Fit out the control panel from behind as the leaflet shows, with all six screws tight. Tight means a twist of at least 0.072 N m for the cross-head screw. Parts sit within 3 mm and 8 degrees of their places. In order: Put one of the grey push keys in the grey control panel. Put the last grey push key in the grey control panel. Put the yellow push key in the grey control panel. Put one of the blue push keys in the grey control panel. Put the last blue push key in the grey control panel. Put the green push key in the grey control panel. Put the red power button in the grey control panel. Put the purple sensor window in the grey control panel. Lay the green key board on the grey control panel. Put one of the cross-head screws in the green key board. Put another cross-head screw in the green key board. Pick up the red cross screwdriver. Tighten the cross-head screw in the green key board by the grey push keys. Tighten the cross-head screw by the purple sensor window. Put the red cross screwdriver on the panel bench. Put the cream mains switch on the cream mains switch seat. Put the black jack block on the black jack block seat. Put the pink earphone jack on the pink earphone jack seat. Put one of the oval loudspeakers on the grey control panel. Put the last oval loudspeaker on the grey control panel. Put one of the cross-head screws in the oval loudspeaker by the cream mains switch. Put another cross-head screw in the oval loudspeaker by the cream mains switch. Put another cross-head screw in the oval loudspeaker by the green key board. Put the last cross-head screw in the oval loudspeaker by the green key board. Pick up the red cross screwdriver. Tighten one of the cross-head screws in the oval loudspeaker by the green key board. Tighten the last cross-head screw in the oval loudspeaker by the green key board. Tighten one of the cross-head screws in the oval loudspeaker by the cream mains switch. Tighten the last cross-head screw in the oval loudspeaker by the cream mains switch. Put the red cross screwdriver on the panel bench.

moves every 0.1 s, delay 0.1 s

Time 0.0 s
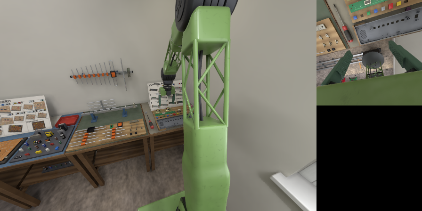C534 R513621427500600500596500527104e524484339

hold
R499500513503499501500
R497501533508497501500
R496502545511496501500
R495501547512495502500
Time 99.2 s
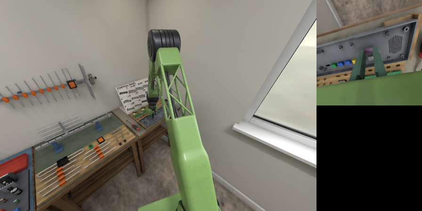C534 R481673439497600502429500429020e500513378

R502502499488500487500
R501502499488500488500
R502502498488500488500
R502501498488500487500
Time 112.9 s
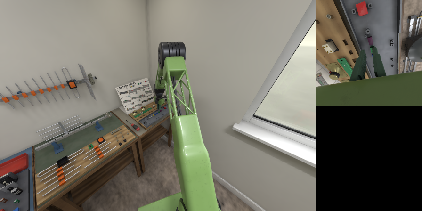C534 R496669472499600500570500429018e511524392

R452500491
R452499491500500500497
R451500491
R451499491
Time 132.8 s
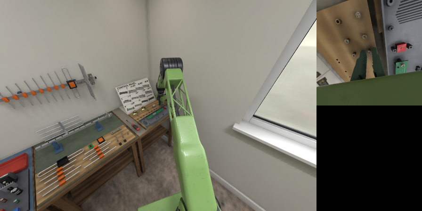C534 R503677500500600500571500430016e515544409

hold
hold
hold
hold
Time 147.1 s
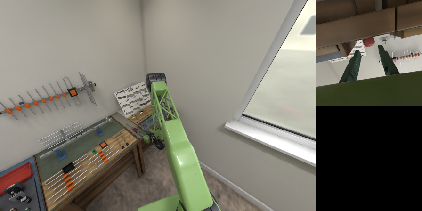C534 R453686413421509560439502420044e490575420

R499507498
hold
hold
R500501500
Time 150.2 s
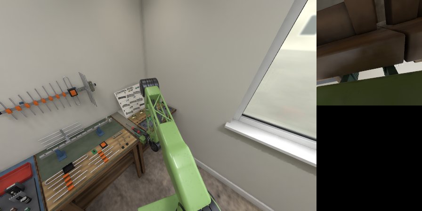C534 R445690419423505563437500423042e480579419

R500500500500500500463
hold
hold
hold
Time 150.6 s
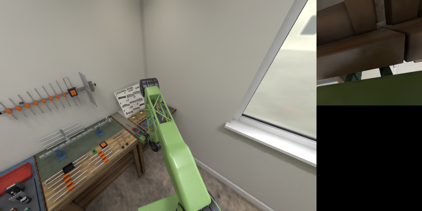C534 R445690419423505563437500422032e480579419

hold
R503500498
R506500496
R508500494
R508500493
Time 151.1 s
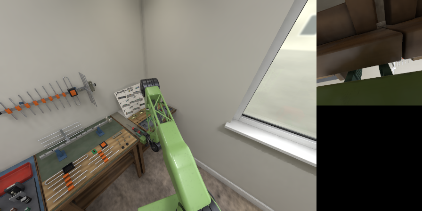C534 R446690418423505563437500423032e481579419

R509500493
R509500493
R508500494
R506500495
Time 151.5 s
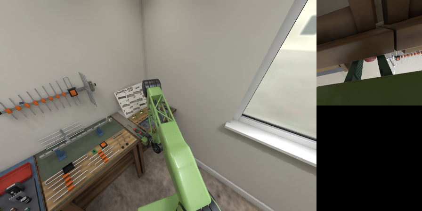C534 R450690415423505563437500423032e484582421

R504501497
hold
hold
R500500500500500499514
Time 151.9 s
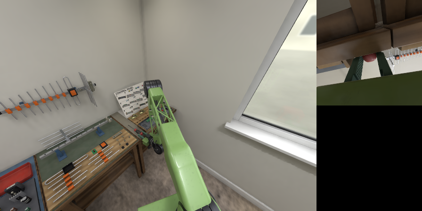C534 R452690413423505563437500422032e486583422

R500500500500500499510
hold
hold
hold
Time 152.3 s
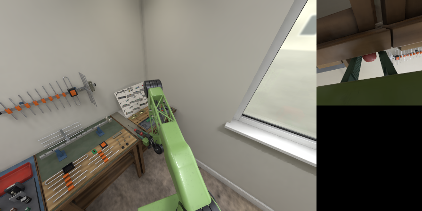C534 R452690413423506563437500422042e486583422

hold
R499500501
R497500503
R496500504
R496500503
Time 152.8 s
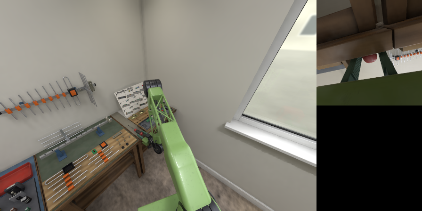C534 R451690414423505563437500422042e486582422

R496501503
R495501503
R496501503500501501500
R496500504
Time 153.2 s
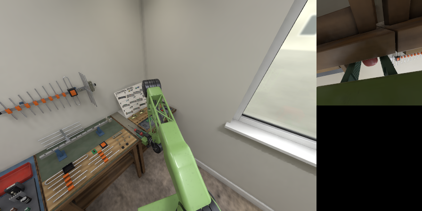C534 R449690416423505563436500423042e483582421

R496501504
R496500503
R496500504
R496500504
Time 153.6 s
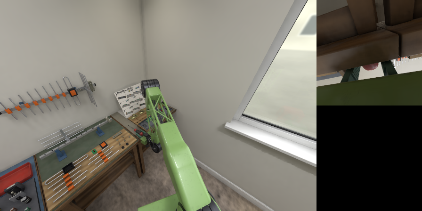C534 R447690417423505564436500423042e482581420

R496500503
R496501503500501500500
R497500503
hold
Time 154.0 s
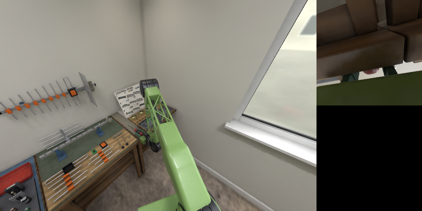C534 R445691419424505564436500423042e480580419

hold
hold
R500500500500500500460
R500500500500500500460
R500500500500500500460
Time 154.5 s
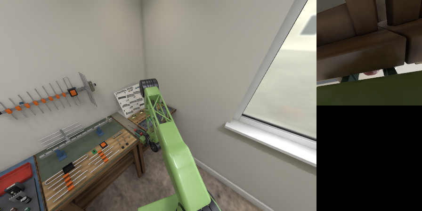C534 R445691419424505564436500424039e480580419

R500500500500500500466
hold
hold
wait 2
R500497500
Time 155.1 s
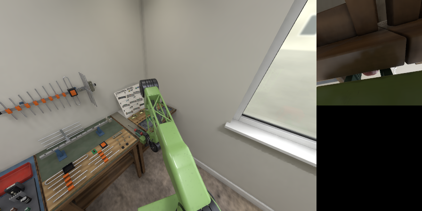C534 R445691419424505564436500424032e480580419

R500494499
R500493499
R500494500
R501496500
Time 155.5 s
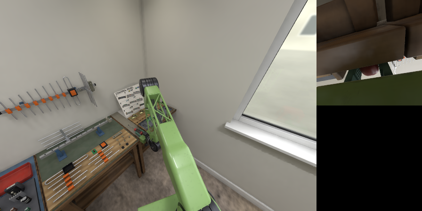C534 R445688419424505564436500424032e480577418

R501498500
hold
hold
R502484502501497496500
R505469503501494493500
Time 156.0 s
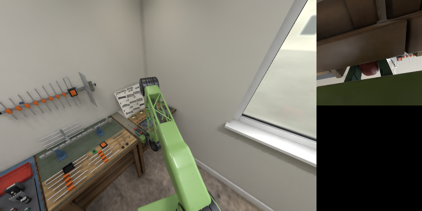C534 R446687419423506564436500423032e483572416

R509462503501493492500
R508466506501493491500
R512473508501492489500
R516482510501490486500
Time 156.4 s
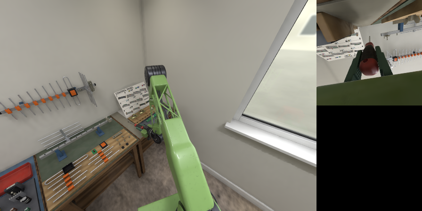C534 R449671421418515556445510417032e497546407

R518487513501489485500
R517486513501489485500
R516487513501489485500
R515486513501490485500
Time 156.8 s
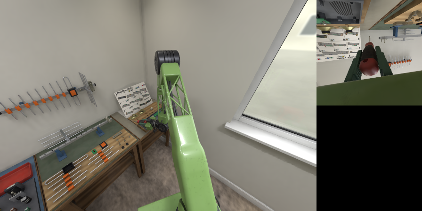C534 R456666426415533542463522410032e512527395

R513486513501490485500
R511487513501489485500
R510487513501489485500
R509487512501490485500
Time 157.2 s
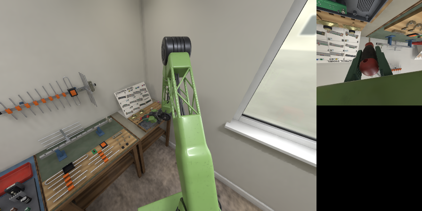C534 R462660432419551529485529405032e518514383

R508487511502490486500
R508488511502489486500
R507488511501489485500
R505488510501490485500
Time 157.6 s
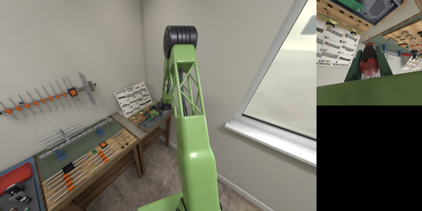C534 R466654437429568517508532406032e518507375

R503489510502490485500
R503490509501489486500
R503491509501489486500
R503491509502489485500
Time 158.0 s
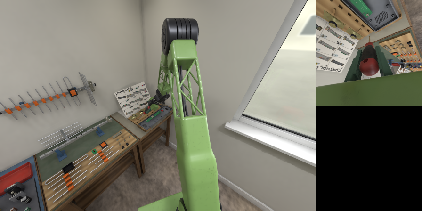C534 R468650441442581509527530408032e515504371

R501491508502489485500
R500493507501490485500
R500495505501490485500
R500495505501489485500
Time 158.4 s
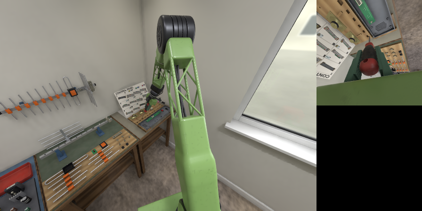C534 R468646445460592503548523415032e510502368

R500496505501489485500
R499497504501489485500
R499498503502489486500
R499500502501490486500
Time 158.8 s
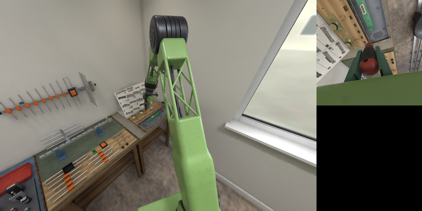C534 R468644447485599499567510427032e502503366

R499505501501493490500
R498510500500496494500
R498511499500497497500
R497511500500497497500
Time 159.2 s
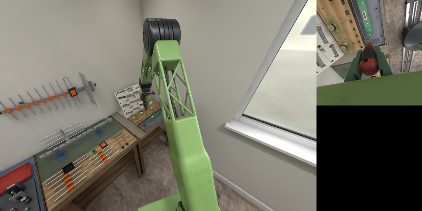C534 R468647448498600500575501433032e497505368

R499507500
hold
hold
hold
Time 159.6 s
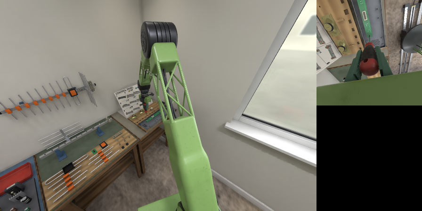C534 R467649448500600500576500435032e496506369

hold
R500500500
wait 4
R500499500
hold
R500499500
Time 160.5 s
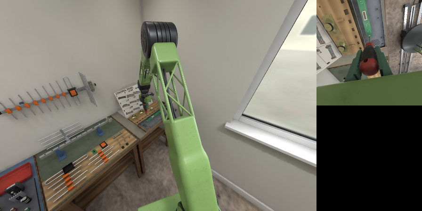C534 R467649448500600500576500435032e496506369

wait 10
R500500500
R500501500
R500502500
hold
R500501500
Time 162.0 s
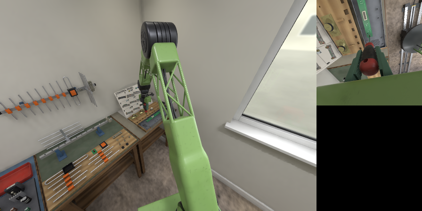C534 R467650448500600499576500435032e496507369

hold
R500501500
R500501499
R500502500
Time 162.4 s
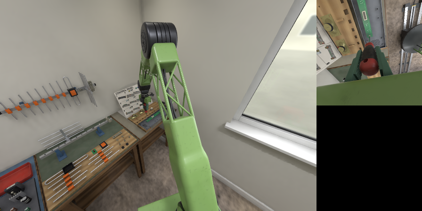C534 R467650448500600499576500435032e496507370

hold
R500501500
hold
R500501500
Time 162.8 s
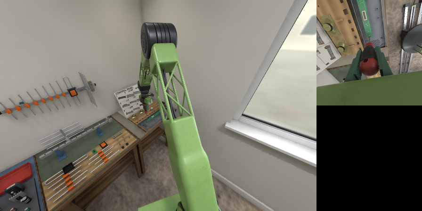C534 R467651448500600499576500435032e495507370

R500502500
hold
R500501500
R500501500
R500502500
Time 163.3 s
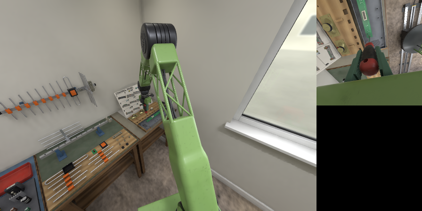C534 R467651448500600500576500435032e495507370

hold
R500500500
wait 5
R500501500
hold
hold
R500502500
hold
hold
R499501499
hold
R500502500
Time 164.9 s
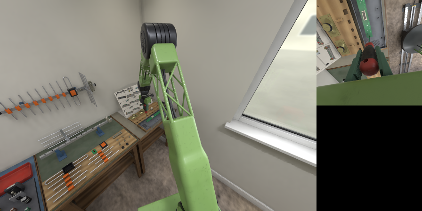C534 R467651448501600500576500435032e495507370

hold
hold
R500501500
hold
R500502501
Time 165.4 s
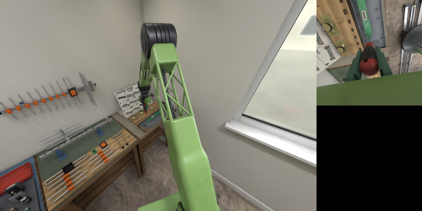C534 R467651448500600500576500435032e495507370

hold
hold
R500501500
hold
hold
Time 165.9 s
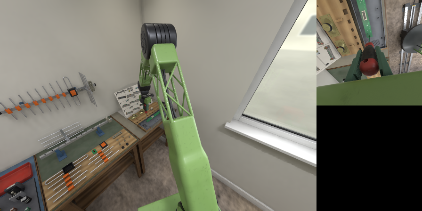C534 R467651448500600499576500435032e495508370

R500502500
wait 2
R499501501
hold
R500502500
hold
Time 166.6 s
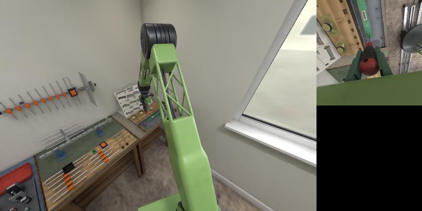C534 R467651448501600499576499435032e495508370

R500501500
hold
R500502500
hold
R501501500
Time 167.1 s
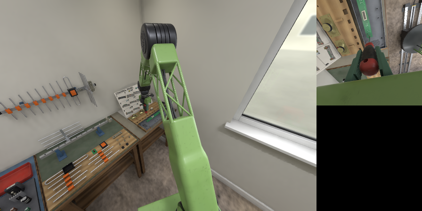C534 R467651448500600500576500435032e495507370

hold
R500502500
hold
hold
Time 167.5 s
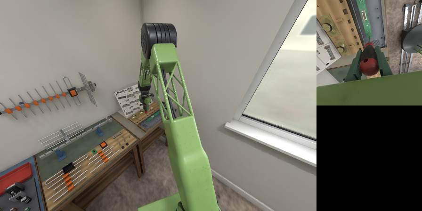C534 R467651448500600500576500435032e495507370

R500501500
hold
hold
R500502500
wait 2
R500499500
hold
R500498500
R501497501500500501500
hold
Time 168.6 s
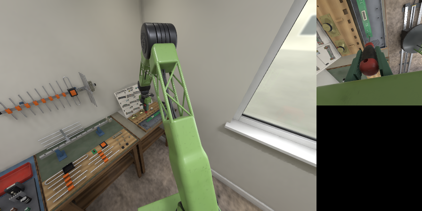C534 R467651448500600499576500435032e496507370

R501499500
hold
R500499500
hold
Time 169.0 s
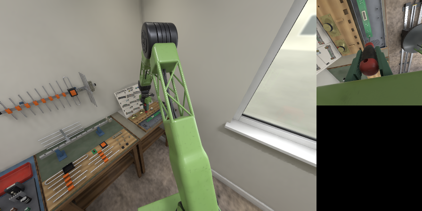C534 R468651448499600500576500435032e496507370

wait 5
R500499500
R500498500
R500497500
R500497500
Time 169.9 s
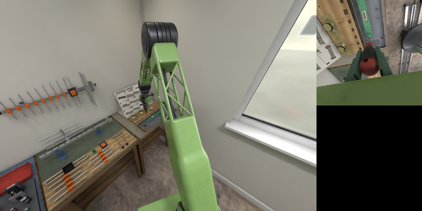C534 R468650448499600500576500435032e496507369

R500498500
R500499500
hold
hold
R500500500500491500500
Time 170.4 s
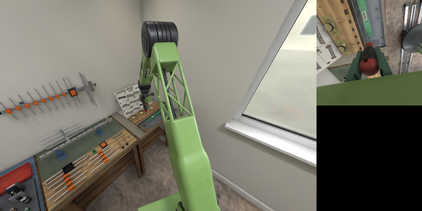C534 R468649448499600500576500435032e496506369

R500500500500475500500
R500500500500464500500
R500500500500461500500
R500500499500461500500
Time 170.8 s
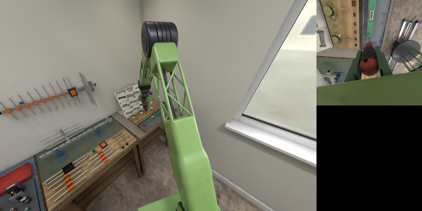C534 R468649448499600499598500478032e496506369

R500499499500461500500
R500499500500461500500
R500500500500461500500
R500500500500460500500
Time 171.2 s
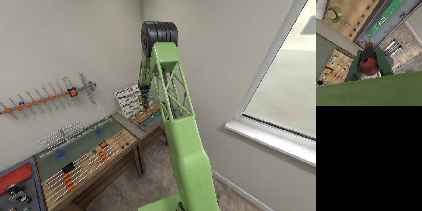C534 R468649448500600499593500537032e496506369

R500499500500460500500
R500499500500460500500
R500500501499460500500
R500500501499460500500
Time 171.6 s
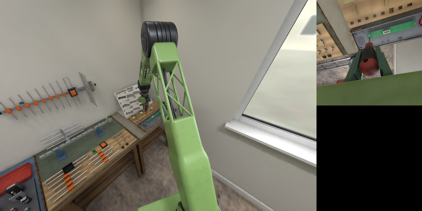C534 R467649448500600499560501580032e496506369

R500500500500460500500
R500499499500459500500
R500500500500459500500
R501501501500460501500
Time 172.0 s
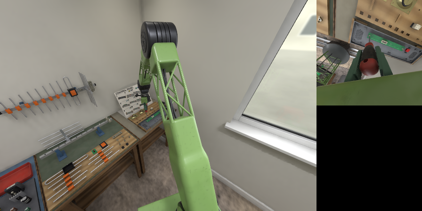C534 R467649448501600499493501600032e496507369

R501500500500460501500
R500499500500461500500
R500499500500461500500
R500500500500461500500
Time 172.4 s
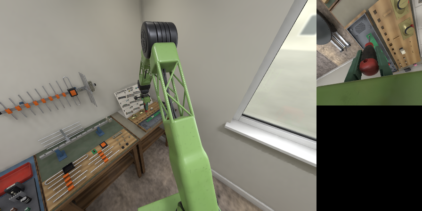C534 R468649448501600499443501582032e496506369

R500500500500473500500
R500500500500489500500
hold
hold
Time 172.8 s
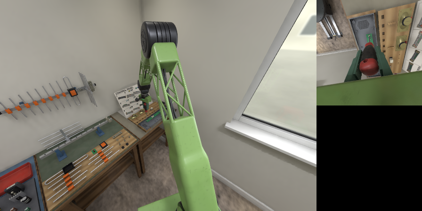C534 R468649448501600500420501560032e496506369

hold
hold
hold
R499500500
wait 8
R500501499
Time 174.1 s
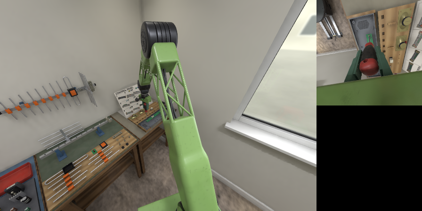C534 R468649448501600500420501560032e496506369

R500502499
R500502500
R500502500
R500502500
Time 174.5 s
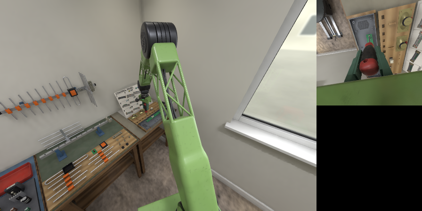C534 R468650447501600500420501560032e496507369

hold
R500502501
hold
R500502500
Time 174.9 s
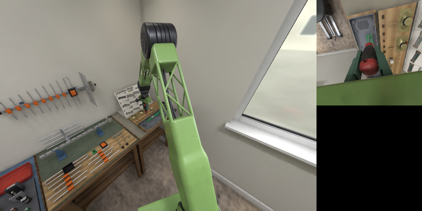C534 R468651448501600500420501560032e495507370

R501502500
R500503500
R500500500
hold
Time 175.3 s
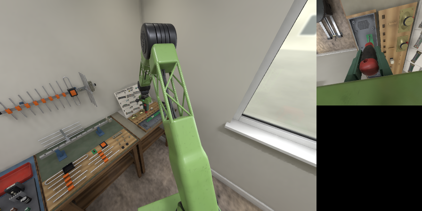C534 R468651448501600499420501560032e495507370

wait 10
R500501500
hold
R500502500500501500500
R500502500500504500500
R500502500500507500500
